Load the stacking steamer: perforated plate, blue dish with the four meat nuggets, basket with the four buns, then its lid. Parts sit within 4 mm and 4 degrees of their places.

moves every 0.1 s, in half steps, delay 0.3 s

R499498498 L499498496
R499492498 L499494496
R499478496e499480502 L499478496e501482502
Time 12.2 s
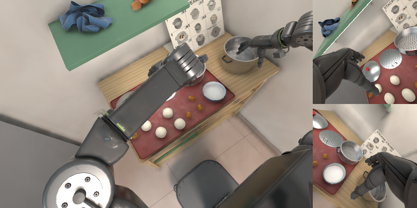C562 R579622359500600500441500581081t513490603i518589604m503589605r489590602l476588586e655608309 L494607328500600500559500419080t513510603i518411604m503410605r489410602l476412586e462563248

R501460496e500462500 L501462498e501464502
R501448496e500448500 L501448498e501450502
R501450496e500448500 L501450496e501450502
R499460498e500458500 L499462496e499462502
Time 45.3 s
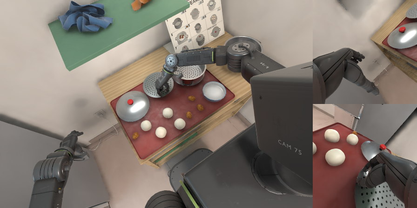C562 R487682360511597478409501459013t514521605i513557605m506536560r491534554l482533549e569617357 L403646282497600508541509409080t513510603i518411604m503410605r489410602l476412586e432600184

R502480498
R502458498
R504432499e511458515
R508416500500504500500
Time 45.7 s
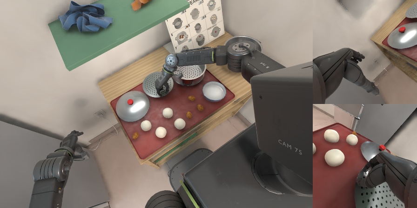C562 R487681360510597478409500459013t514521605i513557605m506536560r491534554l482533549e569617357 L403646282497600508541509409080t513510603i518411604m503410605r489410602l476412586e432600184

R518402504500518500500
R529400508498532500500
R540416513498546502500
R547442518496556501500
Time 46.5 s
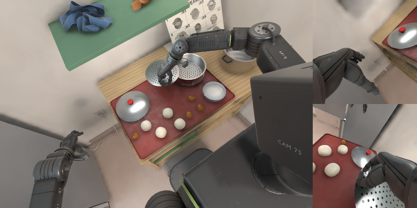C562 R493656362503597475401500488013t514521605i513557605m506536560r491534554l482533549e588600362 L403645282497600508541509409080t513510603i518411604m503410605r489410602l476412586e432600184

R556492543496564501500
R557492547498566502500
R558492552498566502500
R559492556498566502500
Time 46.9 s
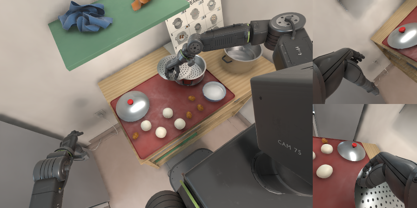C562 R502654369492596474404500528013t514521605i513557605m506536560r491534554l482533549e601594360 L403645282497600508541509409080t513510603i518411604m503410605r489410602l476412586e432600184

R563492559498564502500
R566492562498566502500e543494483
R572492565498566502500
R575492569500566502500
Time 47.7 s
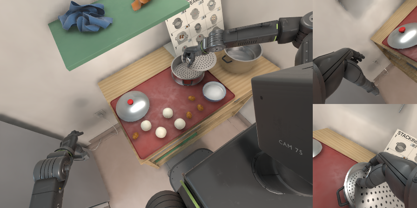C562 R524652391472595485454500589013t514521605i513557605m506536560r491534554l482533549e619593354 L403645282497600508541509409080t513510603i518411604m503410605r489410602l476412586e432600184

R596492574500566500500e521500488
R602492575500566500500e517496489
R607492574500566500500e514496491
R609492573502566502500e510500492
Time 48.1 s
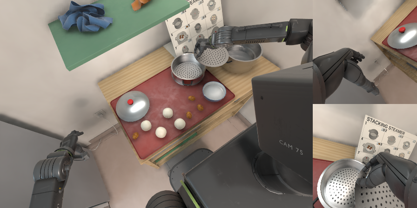C562 R539651404466594497492500600013t514521605i513557605m506536560r491534554l482533549e624594350 L403645282497600508541509409080t513510603i518411604m503410605r489410602l476412586e432600185

R614494570502566502500e507502495
R617492566502566500500e505500497
R617492562500564500500e500498500
R618492560502562500500
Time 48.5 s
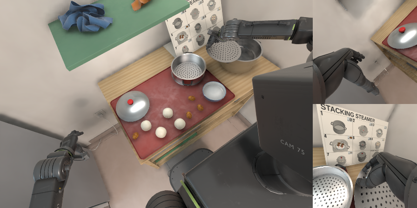C562 R557650418466593511532500595013t514521605i513557605m506536560r491534554l482533549e627594349 L403645282496600508541509409080t513510603i518411604m503410605r489410602l476412586e432600185

R613494553502558500500
R607498546502554500500
R592506536500546500500
R576516529500538500500
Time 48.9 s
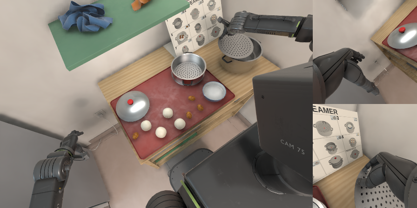C562 R578649431471593524565501576013t514521605i513557605m506536560r491534554l482533549e628594348 L403645282496600508541509409080t513510603i518411604m503410605r489410602l476412586e432600185

R551526517500526498500
R528530510500516498500
R512524503
hold
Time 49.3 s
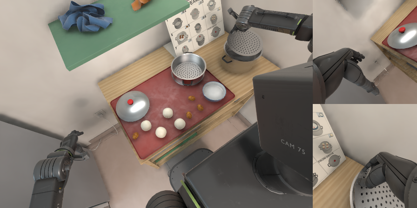C562 R594651438477592532583501556013t514521605i513557605m506536560r491534554l482533549e627595349 L403645282496600508541509409080t513510603i518411604m503410605r489410602l476412586e432600185

hold
hold
hold
R498498498498500500500
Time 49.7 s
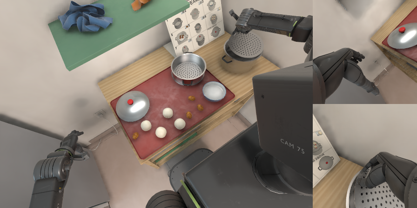C562 R596655439480592533585500552013t514521605i513557605m506536560r491534554l482533549e625596350 L403645282496600508541509409080t513510603i518411604m503410605r489410602l476412586e432600185

R497502497
R491510496500498502500
R491518494
R493524494
R499528496e490500506
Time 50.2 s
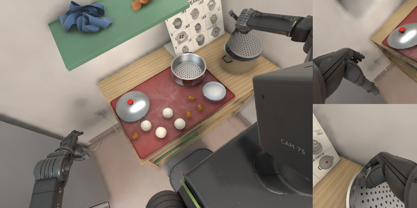C562 R596655439479592532585501552013t514521605i513557605m506536560r491534554l482533549e625596350 L403645282496600508541509409080t513510603i518411604m503410605r489410602l476412586e432600185

R501532496e491504504
R503534497e491504504
R503538497
R500542498
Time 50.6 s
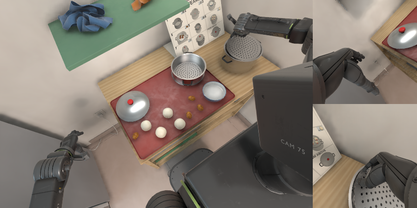C562 R595661438478592533585501553013t514521605i513557605m506536560r491534554l482533549e624597351 L403645282496600508541509409080t513510603i518411604m503410605r489410602l476412586e432600185

R500546498
R500542498498500498500
R500538498495500497500
R498530500491500496500
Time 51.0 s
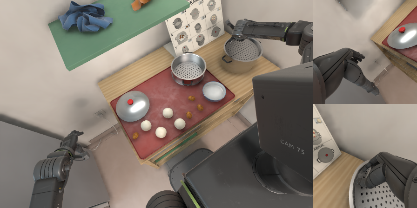C562 R595668438478592533585501553013t514521605i513557605m506536560r491534554l482533549e622599352 L403645282496600508541509409080t513510603i518411604m503410605r489410602l476412586e432600185

R498524502489500494500
R498520502489500494500
R500520502490500492500
R498520500489500494500
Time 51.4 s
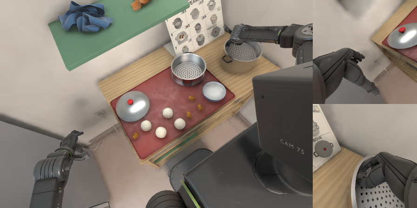C562 R594675438480594528585502553013t514521605i513557605m506536560r491534554l482533549e618602353 L403645282496600508541509409080t513510603i518411604m503410605r489410602l476412586e432600185

R500520500489500494500
R498516500489500494500
hold
hold
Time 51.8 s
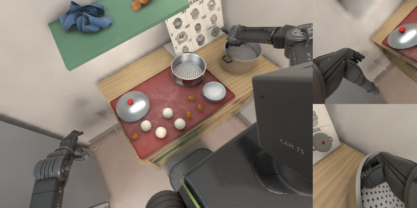C562 R594679439484596522585502553014t514521605i513557605m506536560r491534554l482533549e613604355 L403645282496600508541509409080t513510603i518411604m503410605r489410602l476412586e432600184

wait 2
Rt499500500i500499500m500500501r500500501
Rt499496500i500504500l500500501
Rt499492500i500509500m499500502
Rt498491500i499510500r500500501
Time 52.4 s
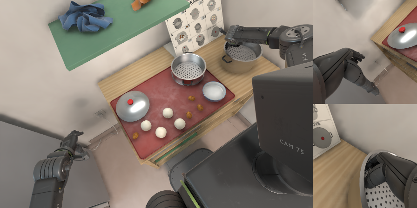C562 R594680439486597520585502553014t514520605i513557605m506536561r491534554l482533549e611605356 L403645282496600508541509409080t513510603i518411604m503410605r489410602l476412586e432600184

Rt499493500i499509500
Ri499506500
Ri500502500
hold
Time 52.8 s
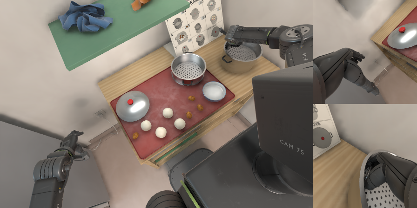C562 R594680439486597519585501553026t513512605i513567605m505536562r491534555l482533550e611605356 L403645282496600508541509409080t513510603i518411604m503410605r489410602l476412586e432600185

Ri500499500
Rm501501501
Ri500499500
R500500498502500500500
hold
Rm500499499
hold
R503490497t501499499
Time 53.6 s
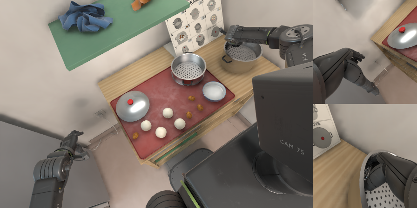C562 R594680439486597520585501553029t512511605i512568605m506537563r491534555l482533550e611605356 L403645282496600508541509409080t513510603i518411604m503410605r489410602l476412586e432600185

R508478490
R509456488
R507430487
R501410486498494500500t499500501
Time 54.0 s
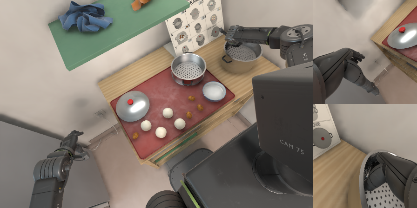C562 R594679438486597520585501553029t513511604i512568605m506536562r491534555l482533550e613604356 L403645282496600508541509409080t513510603i518411604m503410605r489410602l476412586e432600185

R495398474496482499500e552454477
R487408456497466497500e565458465
R480430434497450495500t500501500
R476460421495440495500
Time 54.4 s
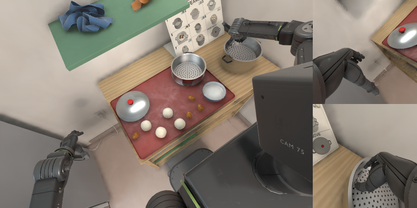C562 R595665436486597519583501556029t512510604i512568605m506536562r491534555l482533550e620598353 L403645282497600508541509409080t513510603i518411604m503410605r489410602l476412586e432600184

R474486414495436493500
R472502412495434493500
R472512412497432493500
R472514410497432493500
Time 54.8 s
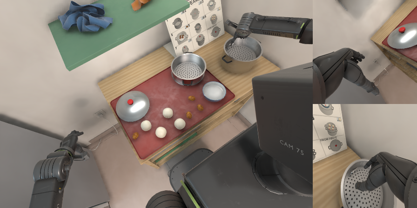C562 R591656423484598512560500580028t512511604i512568605m506536562r491534555l482533550e633594344 L403645282496600508541509409080t513510603i518411604m503410605r489410602l476412586e432600185

R472514410497432493500
R470514410497432493500
R470516410499432494500
R470516410499432494500
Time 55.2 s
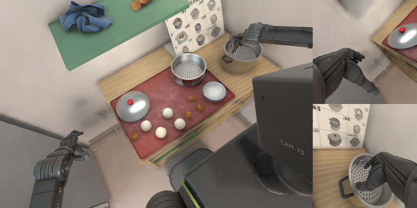C562 R586658408486599505524498597028t512511604i512568605m506536562r491534555l482533550e643595334 L403645282497600508541509409080t513510603i518411604m503410605r489410602l476412586e432600185

R472516410501432494500
R472516410501432494500
R472514410503432495500
R470514410503432495500e518502463
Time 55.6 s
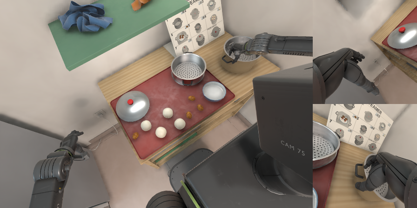C562 R581661392490599501483498598028t512511604i512568605m506536562r491534555l482533550e649596326 L403645282497600508541509409080t513510603i518411604m503410605r489410602l476412586e432600185

R470514410505432495500
R470518410505432495500
R472524410505434495500
R476538415505438497500
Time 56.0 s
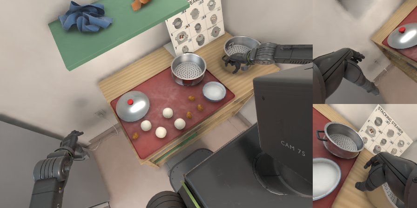C562 R576663376494600500445496583028t512511604i512568605m506536562r491534555l482533550e653596319 L403645282497600508541509409080t513510603i518411604m503410605r489410602l476412586e432600185

R477558425504444499500
R484570443502458498500
R491572467500476500500
R496556483500488500500
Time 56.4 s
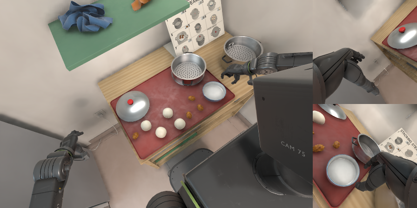C562 R571669362496600502417496556028t512511604i512568605m506536562r491534555l482533550e653595318 L403645282496600508541509409080t513510603i518411604m503410605r489410602l476412586e432600185

hold
hold
hold
R500500498
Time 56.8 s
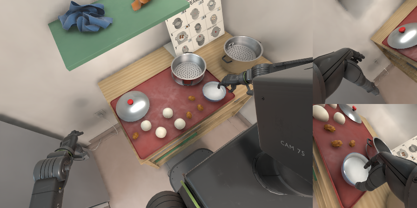C562 R570680358496600502412496546028t512511604i512568605m506536562r491534555l482533550e651596323 L403645282496600508541509409080t513510603i518411604m503410605r489410602l476412586e432600185

hold
hold
hold
Rt500497500i505488500m499497504r500498505l501499504
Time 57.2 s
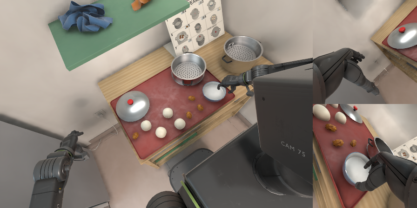C562 R570680358496600502411496546028t512511604i512568605m506536562r491534555l482533550e650596323 L403645282496600508541509409080t513510603i518411604m503410605r489410602l476412586e432600185

Ri506488500m499498505r500502509l500502508
Rt500497500i505482497m499498505r500502509l500502508
Ri501483495m500499506r500501508l500502508
Ri499483494m500499505r500499506l501501506
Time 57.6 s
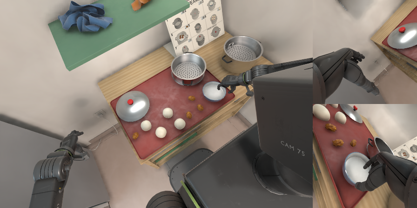C562 R570680358496600502411496546025t512509604i516560606m505534565r492533560l482532553e650596323 L403645282496600508541509409080t513510603i518411604m503410605r489410602l476412586e432600185

Ri499484492m500499505r500499505l501500505
Ri499488493m500499505r500499505l500500504
Rm500499505r500499505l500499504
Rm500499505r500499505l500500504
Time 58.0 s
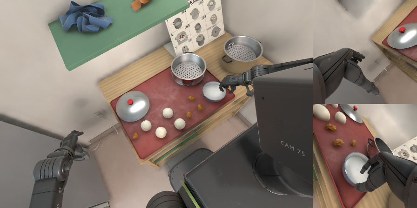C562 R570680358496600502411496546016t512508604i518539599m505533572r492534569l483535562e650596323 L403645282496600508541509409080t513510603i518411604m503410605r489410602l476412586e432600185

Ri500499499m500500505r500500505l500500504
Rm500500505r500500505l500500504
Rm500500505r500500505l500500504
Rm500500505r500501505l500500504
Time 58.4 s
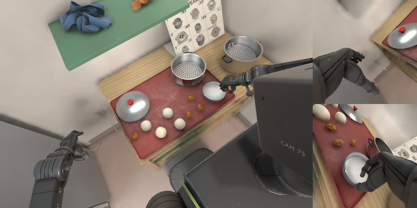C562 R570680358496600502411496546012t512508604i517532594m505532578r492533575l483534567e650596323 L403645282496600508541509409080t513510603i518411604m503410605r489410602l476412586e432600185

R502502498m500500505r500501505l500501504
R500514502m500501505r500501505l500501504
R497530503m500501505r500501505l500501504
R495546503m500501505r500501505l500501504
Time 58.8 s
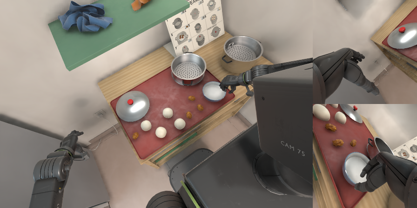C562 R570680358496600502411496546012t512508604i517532594m505532585r492533582l482534572e650596323 L403645282496600508541509409080t513510603i518411604m503410605r489410602l476412586e432600185

R498552502m500501504r499502505l499501504
R498550500r499502505l499502504
R500540498r499502505l499502504
R500524498r500503505l500502504
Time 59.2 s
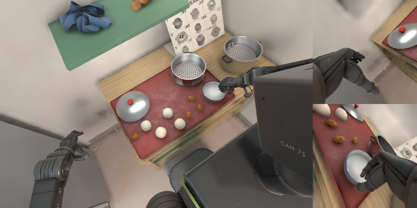C562 R569687358496600502411496546012t512508604i517532594m505533591r491535588l482536578e647598328 L403645282496600508541509409080t513510603i518411604m503410605r489410602l476412586e432600185

Rr500503505l500502504
R502502498r500503505l499503504
Rr500503504l499503504
Rr500503503l498503504
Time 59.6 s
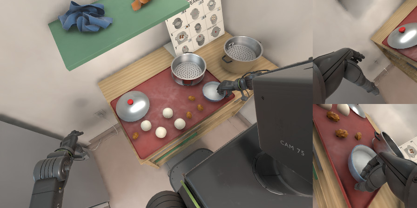C562 R569693358496600502412495546012t512508604i517532594m505533592r490538595l481538583e645600332 L403645282496600508541509409080t513510603i518411604m503410605r489410602l476412586e432600185

Rt501517500i500499498m500499499l499503503
Rt501526499l498504503
Rt501526498l499504503
Rt501525495l498504503
Rt501529492i499497498m499498498l499503502
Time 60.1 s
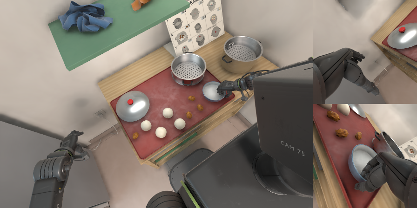C562 R569693358496600502412496546005t513515605i517531593m505533591r490542599l479542588e645600332 L403645282496600508541509409080t513510603i518411604m503410605r489410602l476412586e432600185

Rt500528491i498494496m499497496
Ri498490493m499495494
Rt500527491m499492492
Rt500527491i498489492m500490491
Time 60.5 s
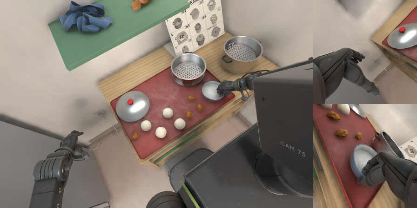C562 R569693358496600502412496546000t512524606i517535594m504535592r490542599l477547591e645600332 L403645282496600508541509409080t513510603i518411604m503410605r489410602l476412586e432600185

Ri500489491m501490491l499500500
Rt504527492i500496497m501497498
Rt503527491i500494494m501495497
Ri500492492m502494496
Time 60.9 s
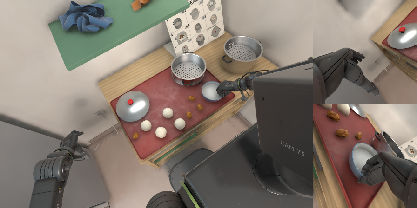C562 R569693358496600502411496546000t511524606i517534594m504535591r490542599l477548592e645600332 L403645282497600508541509409080t513510603i518411604m503410605r489410602l476412586e432600185

Ri500488489m502491494
Ri498488490m501490493
R502494500m500490493
R502486500
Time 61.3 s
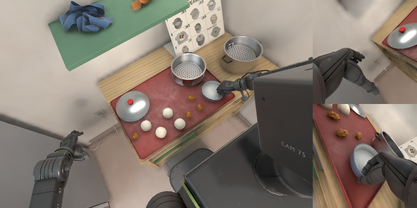C562 R569693358496600502411496546000t512525606i517535594m504535592r490542599l477548592e645600332 L403645282496600508541509409080t513510603i518411604m503410605r489410602l476412586e432600185

R502472498
R500460498
R500452498
R500452498
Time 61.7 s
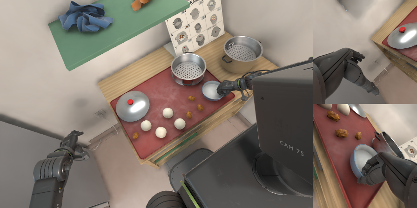C562 R569692358497600502411496546000t512523606i517533594m504533592r490542599l477548592e646599330 L403645282496600508541509409080t513510603i518411604m503410605r489410602l476412586e432600185

R500466498
R500482498
hold
hold
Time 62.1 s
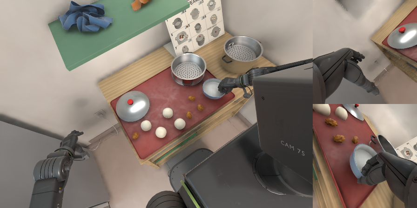C562 R569684358497600502412496546000t512523606i517533594m504533592r490542599l477548592e649597326 L403645282496600508541509409080t513510603i518411604m503410605r489410602l476412586e432600185

hold
R500478498
R500454500
R503428503
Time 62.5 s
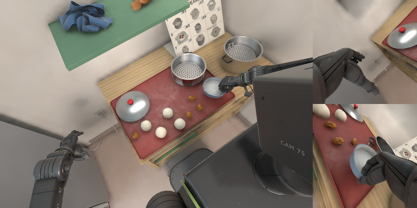C562 R569683358496600502411496546000t512523606i517533594m504533592r490542599l477548592e649597326 L403645282496600508541509409080t513510603i518411604m503410605r489410602l476412586e432600185

R508412508
R524404524502502502500
R542408544502506502500
R564432571502508500500
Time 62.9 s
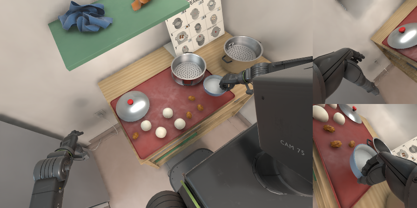C562 R570674359497600502412496546000t512523606i517533594m504533592r490542599l476548592e652595320 L403645282496600508541509409080t513510603i518411604m503410605r489410602l476412586e432600185

R579458589502508500500
R589480599502508500500
R592490604502510502500
R594496604502510500500
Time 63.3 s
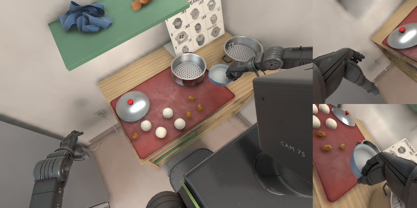C562 R577660368497600503413496549000t512523606i517533594m504533592r490542599l476548592e655591314 L403645282496600508541509409080t513510603i518411604m503410605r489410602l476412586e432600185

R594498604504510501500
R594500604504510501500
R592502602504512499500
R586516596504510499500
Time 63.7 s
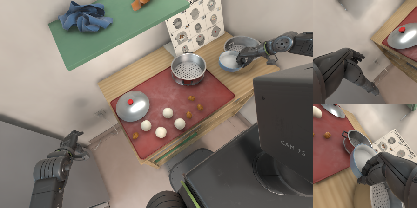C562 R593658387496600503416495554000t512523606i517533594m504533592r490542599l476548592e654592316 L403645282496600508541509409080t513510603i518411604m503410605r489410602l476412586e432600185

R575532586504510499500
R558552564
R538564541
R520564519
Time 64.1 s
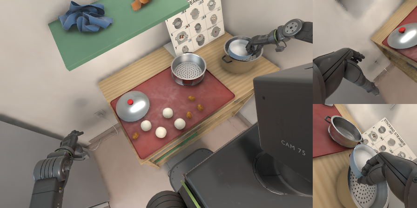C562 R609660405495600505419493559000t512523606i517533594m504533592r490542599l476548592e650595325 L403645282496600508541509409080t513510603i518411604m503410605r489410602l476412586e432600185

R509552506
R502532498502502498500
hold
hold
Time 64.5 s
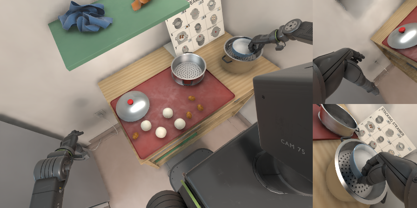C562 R615671413495600506420493560000t512523606i517533594m504533592r490542599l476548592e645597332 L403645282496600508541509409080t513510603i518411604m503410605r489410602l476412586e432600185

hold
hold
R500498498
R500500498
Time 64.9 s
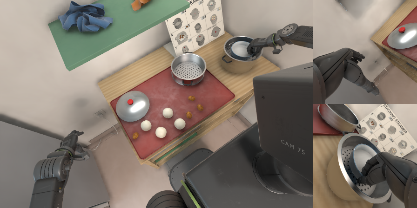C562 R615674413496600507421493561000t512523606i517533594m504533592r490542599l476548592e644598332 L403645282496600508541509409080t513510603i518411604m503410605r489410602l476412586e432600185

R500508500
R498516502500502500500
R498522502
R498522500
R500520498
R500518498
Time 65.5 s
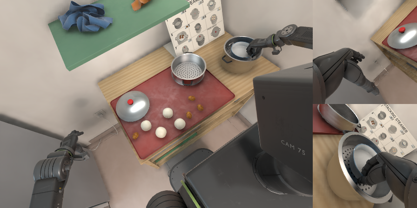C562 R615676413496600506421493561000t512523606i517533594m504533592r490542599l476548592e643598334 L403645282496600508541509409080t513510603i518411604m503410605r489410602l476412586e432600185

R500512498
hold
hold
hold
